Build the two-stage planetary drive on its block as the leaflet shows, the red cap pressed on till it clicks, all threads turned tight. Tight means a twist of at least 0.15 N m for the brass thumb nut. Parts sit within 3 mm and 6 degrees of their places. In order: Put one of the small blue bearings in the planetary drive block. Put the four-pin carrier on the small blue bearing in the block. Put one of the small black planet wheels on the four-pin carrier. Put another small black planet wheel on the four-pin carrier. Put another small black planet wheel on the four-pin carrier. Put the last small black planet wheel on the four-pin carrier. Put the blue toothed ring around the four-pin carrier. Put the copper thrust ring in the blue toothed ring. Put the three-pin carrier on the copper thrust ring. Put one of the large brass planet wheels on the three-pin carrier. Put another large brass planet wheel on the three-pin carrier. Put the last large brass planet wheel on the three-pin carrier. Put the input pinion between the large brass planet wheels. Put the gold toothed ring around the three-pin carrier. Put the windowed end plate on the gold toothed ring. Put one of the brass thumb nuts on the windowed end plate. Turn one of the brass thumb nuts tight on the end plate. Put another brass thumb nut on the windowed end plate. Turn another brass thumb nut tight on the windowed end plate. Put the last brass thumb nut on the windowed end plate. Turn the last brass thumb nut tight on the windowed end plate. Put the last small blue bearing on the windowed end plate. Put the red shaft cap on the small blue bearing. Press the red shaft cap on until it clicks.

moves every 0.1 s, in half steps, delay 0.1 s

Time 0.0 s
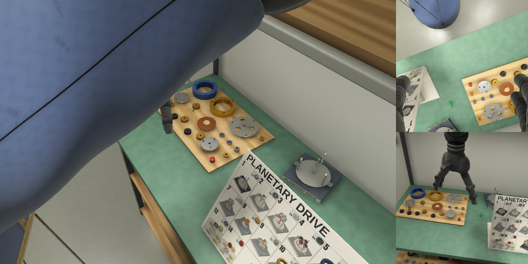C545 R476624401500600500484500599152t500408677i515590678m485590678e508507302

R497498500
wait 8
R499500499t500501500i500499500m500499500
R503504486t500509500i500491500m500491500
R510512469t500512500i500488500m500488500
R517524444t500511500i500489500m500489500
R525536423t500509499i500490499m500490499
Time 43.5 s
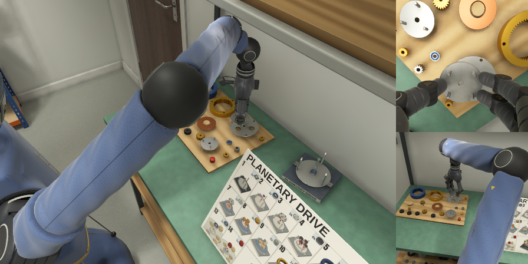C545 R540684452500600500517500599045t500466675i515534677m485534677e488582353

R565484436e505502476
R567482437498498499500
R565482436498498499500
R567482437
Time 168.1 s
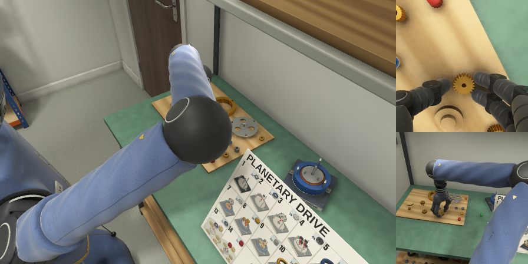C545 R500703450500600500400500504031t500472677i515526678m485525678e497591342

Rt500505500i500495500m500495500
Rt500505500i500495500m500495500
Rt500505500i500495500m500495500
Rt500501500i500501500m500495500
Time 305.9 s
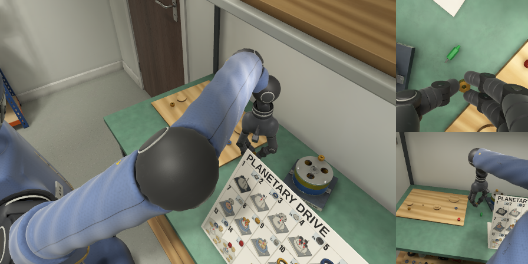C545 R546688411500600500404500528005t500485676i515512678m485513677e489583317

R532484483498430499500
R535488481500430500500
R532484485501430498500
R532484485501430498500e508506502
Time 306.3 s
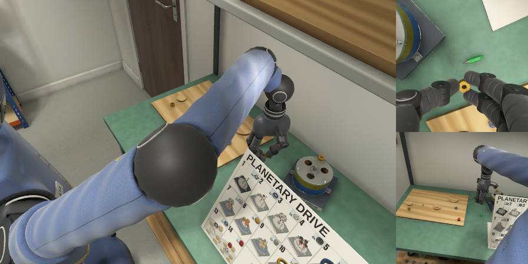C545 R554686408500600500403500478005t500485676i515512678m485513677e489583317

R532484483499430498500e509508505
R535486481498430499500e500498513
R532484483498430499500e502500513
R532482485500430500500e508508509
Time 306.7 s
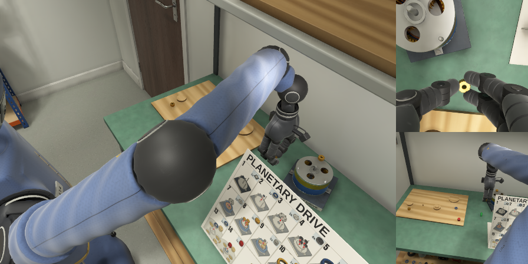C545 R561683404500600500426500433005t500485676i515512678m485513677e489583319

R532486483500430500500
R532486483499430498500e504504514
R531482487499430498500e509506513
R532484485500430500500e506504514
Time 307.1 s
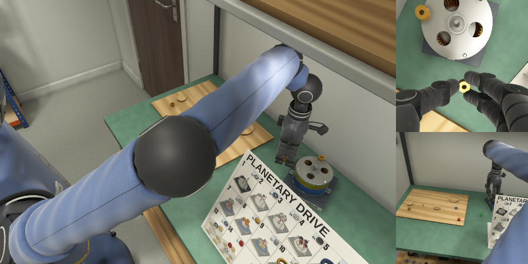C545 R568680401500600500468500405005t500485676i515512678m485513677e490583321

R532484483500430500500e505504516
R530484484499434498500e510510514
R522488488499448498500e514512510
R512490493500466500500e512510508
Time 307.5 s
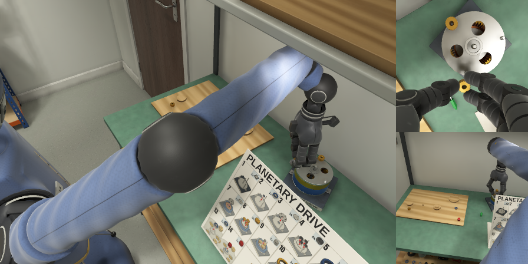C545 R575678397500600500514500401005t500485676i515512678m485513677e490584323

R505494497500484500500e508508507
hold
hold
hold
R498502501
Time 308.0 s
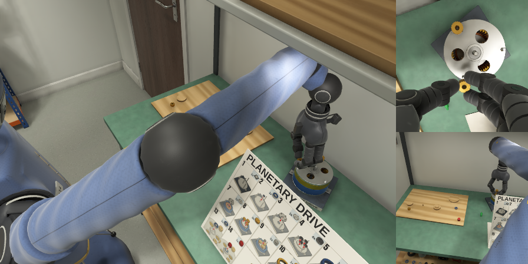C545 R576678397500600500521500402005t500485676i515512678m485513677e491584323

R499510502
R499514502
R499514502500498500500
R498506501
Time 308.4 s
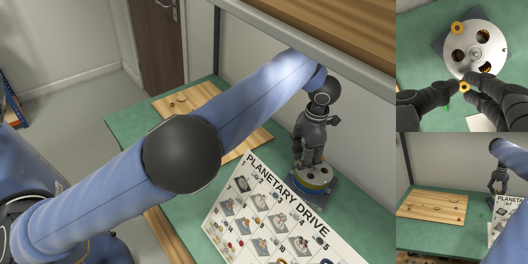C545 R576680397500600500521500402005t500485676i515512678m485513677e492585323

hold
hold
hold
R498502499
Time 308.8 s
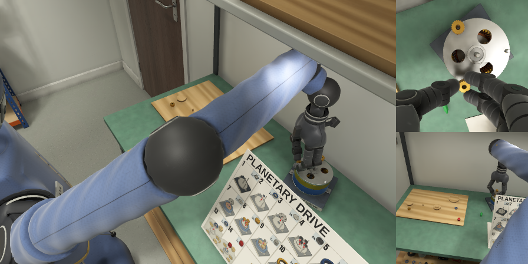C545 R576681397500600500521500402005t500485676i515512678m485513677e492585323

R500506500
R500508500
R498506499
hold
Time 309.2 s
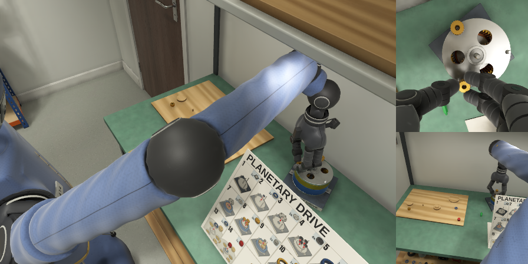C545 R577683397500600500521500402005t500485676i515512678m485513677e493586322

R496500501
hold
Rt500507498i500493498m500494498
R498496501500508500500
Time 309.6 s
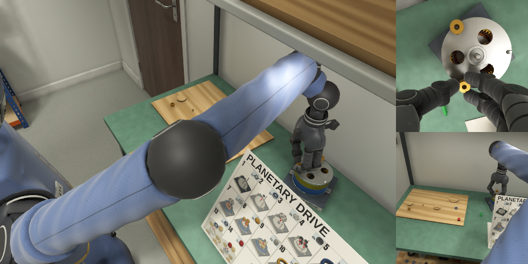C545 R577684397500600500521500402005t500485676i515512678m485513677e493586322

R498498499500542500500
R500500500500580500500
R502500501501600498500t500508497i500493497
R500498500501604498500t500511495i500492496m500491496
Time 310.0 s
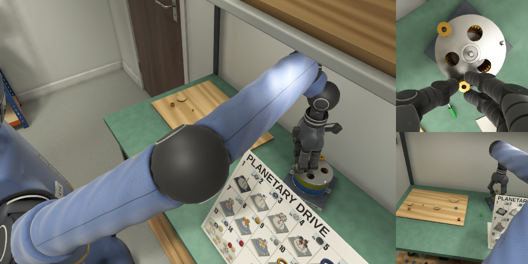C545 R577684397500600500483500401006t500485676i515512678m485514677e496591320

R501498498500604500500t500512495i500491496m500490496e523528494
R501500498500604500500
R499498498500602500500t500511495
R499498498500600500500e514522496
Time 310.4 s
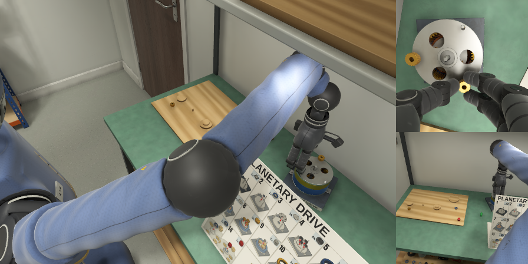C545 R577684396500600500420500440005t500485676i515512678m485513677e500596317

R499498498500600500500e508510502
R497498497500600500500e504506501
R497498497500600500500e504506499
R497498497500600500500e504504501
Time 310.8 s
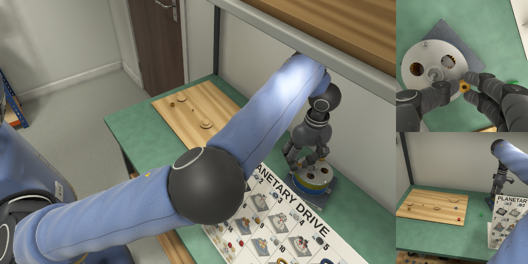C545 R577684396500600500400500508005t500485676i515511677m485513677e500596317

R496498499500598500500e502504499
R494498498500598500500e502506499
R494498498500600500500e502506499
R494498498500600500500e504506499
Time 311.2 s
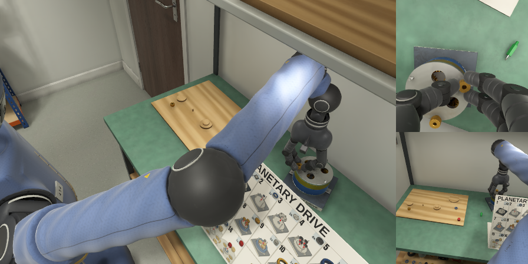C545 R577684395500600500431500572005t500485676i515511677m485513677e500596316

R494498500500598500500e504506499
R494498500500598500500e504504501
R494498500500600500500e504504501
R493498502500600500500e504506501
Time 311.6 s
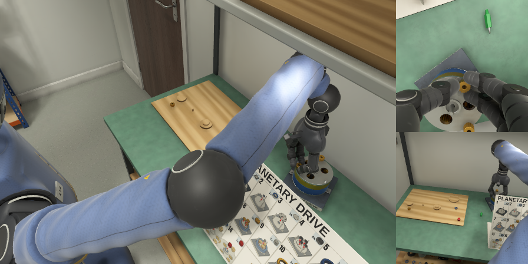C545 R576684395500600500495500600005t500485676i515512677m485513677e500596315

R495498503500600500500e503506503
R495498503500600500500e505506504
R495498503500598500500e505506504
R495498503500598500500e505506504
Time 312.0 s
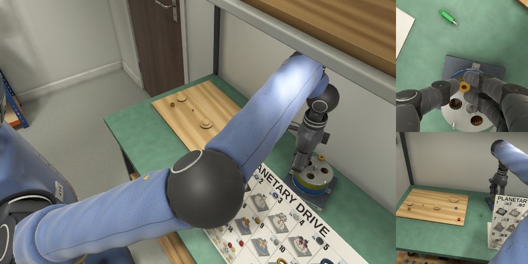C545 R576684395500600500563500578005t500485676i515512677m485513677e500596315

R495498503500600500500e505506506
R496498505500600500500e505506506
R497498503500600500500e506506506
R497498503500598500500e506506506
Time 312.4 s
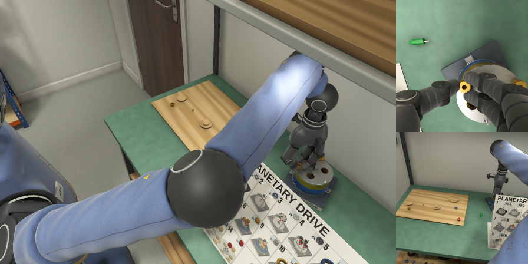C545 R576684396500600500599500517005t500485676i515512677m485513677e500596316

R497498503500570500500
R498498501500532500500
R498498501
hold
